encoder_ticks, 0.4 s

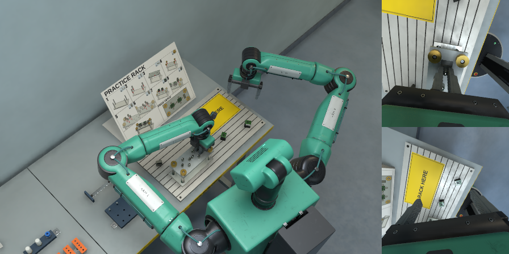R joints 117 61 -99 110 -73 99 -81, 513 -327 193, 0 1 -100, -76 -65 -1, 110. L joints 101 14 -91 111 -80 88 17, 437 -45 92, 0 0 -100, -98 -18 0, 11. Torso joints 542. Base. Camera -268 593 1616, 44 -36 -82, -59 -81 4
3382,2745,927,3303,1223,3179,1131,110,3193,2206,1012,3308,1139,3044,2239,11,542,0,0,2048

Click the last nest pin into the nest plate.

3383,2745,928,3304,1223,3180,1132,110,3194,2205,1014,3308,1142,3046,2239,25,542,0,0,2048
